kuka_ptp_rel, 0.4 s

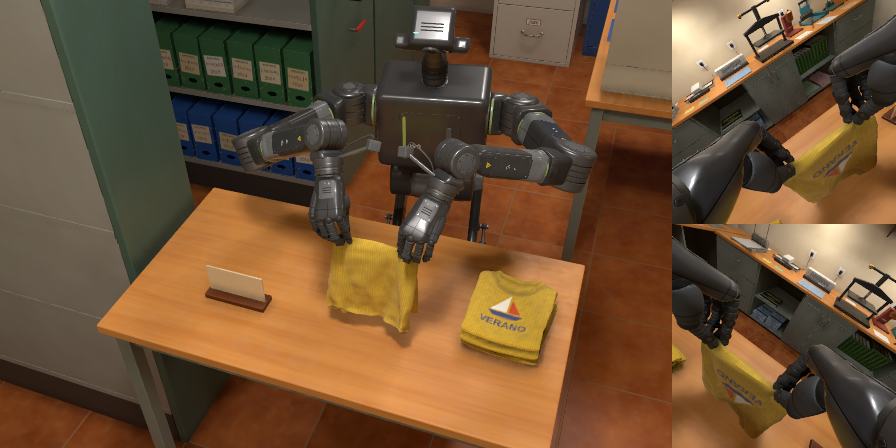R joints 101 35 -61 94 69 -91 57, 580 -124 254, -1 20 -98, 100 1 0, 0, tips 15 39 124, 22 50 125, 5 50 126, -11 43 119, -28 49 109. L joints 110 22 -75 78 81 -75 43, 603 9 253, -7 -19 -98, -95 33 0, 0, tips 17 -39 124, 22 -54 127, 4 -53 124, -13 -47 122, -27 -49 109. Torso joints 196. Base. Camera 1717 157 1260, -75 -20 -64, -22 98 -5

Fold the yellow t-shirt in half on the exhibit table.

R: PTP_REL {A1 3.97, A2 -5.30, A3 -1.25, A4 0.47, A5 0.78, A6 -3.52, A7 6.74}
L: PTP_REL {A1 1.33, A2 6.69, A3 2.16, A4 5.25, A5 3.08, A6 -2.95, A7 -1.66}
SET_torso({t1 1.1})
